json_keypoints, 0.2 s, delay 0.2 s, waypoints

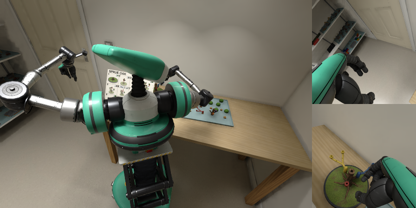R 577 -295 140, 5 33 -94, 99 -17 0, 12, tips 15 28 125, 15 67 126, 7 43 70, -10 41 63, -22 40 56. L 475 369 331, 0 0 -100, -85 -53 0, 45, tips 15 -16 124, 24 -76 125, 6 -77 125, -10 -40 66, -21 -39 59. Base. Camera -513 91 835, 74 -23 -63, -28 -96 3
{"right": {"points": [570.6, -334.9, 253.2, 561.0, -292.6, 140.2, 592.9, -298.1, 140.1], "thumb": [15.0, 27.8, 124.6], "index": [15.0, 66.7, 126.0], "middle": [6.7, 43.4, 69.9], "ring": [-10.5, 40.6, 63.2], "little": [-22.0, 39.7, 56.4]}, "left": {"points": [475.2, 368.0, 450.8, 447.4, 351.2, 330.8, 502.8, 385.8, 330.9], "thumb": [15.3, -16.4, 124.1], "index": [23.8, -76.4, 125.0], "middle": [6.3, -77.0, 125.1], "ring": [-10.2, -40.3, 66.0], "little": [-21.2, -38.7, 59.3]}, "base": [0.0, 0.0, 0.000]}

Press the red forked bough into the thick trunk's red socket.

{"right": {"points": [490.7, -388.4, 243.3, 482.2, -354.0, 127.5, 513.5, -362.3, 127.2], "thumb": [15.1, 27.8, 124.6], "index": [14.8, 66.5, 125.9], "middle": [6.2, 43.3, 72.8], "ring": [-10.4, 40.6, 64.8], "little": [-21.1, 39.7, 59.1]}, "left": {"points": [474.3, 369.2, 451.4, 446.6, 351.4, 331.4, 501.9, 386.5, 331.4], "thumb": [15.3, -15.9, 123.8], "index": [23.8, -76.1, 125.0], "ring": [-10.2, -40.3, 66.1], "little": [-20.9, -38.8, 59.3]}, "base": [0.1, -0.1, 0.001]}
